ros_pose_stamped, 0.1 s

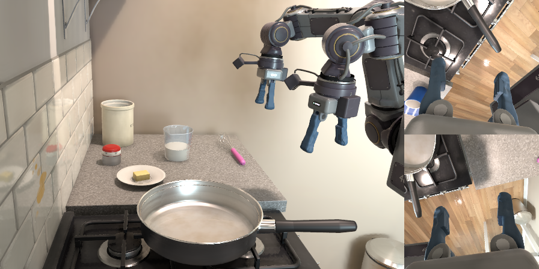R 315 -372 287, 6 6 -100, -1 -100 -6, 72. L 312 -38 290, -3 -6 -100, -94 -33 5, 72. Base. Camera 649 545 495, -17 -94 -31, -99 16 6
right_pose: {position: {x: 0.3154, y: -0.3718, z: 0.2866}, orientation: {x: -0.999, y: 0.008, z: -0.030, w: 0.028}}
right_gripper: {position: 0.0720}
left_pose: {position: {x: 0.3118, y: -0.0385, z: 0.2901}, orientation: {x: 0.815, y: -0.578, z: 0.006, w: 0.032}}
left_gripper: {position: 0.0720}
base: {forward: 0.0000, left: 0.0000, turn_left: 0.000}

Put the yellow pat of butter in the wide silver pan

right_pose: {position: {x: 0.3154, y: -0.3717, z: 0.2863}, orientation: {x: -0.999, y: 0.008, z: -0.029, w: 0.028}}
left_pose: {position: {x: 0.3118, y: -0.0385, z: 0.2898}, orientation: {x: 0.815, y: -0.578, z: 0.006, w: 0.032}}
base: {forward: 0.0032, left: 0.0000, turn_left: 0.000}
